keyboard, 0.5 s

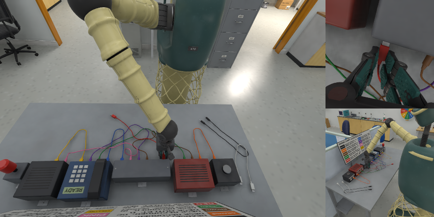R 48 730 309, 0 100 0, -100 0 -5, 15. Base. Camera 1593, 5 77 64, 100 -6 0

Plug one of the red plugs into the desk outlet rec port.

> s3 x15
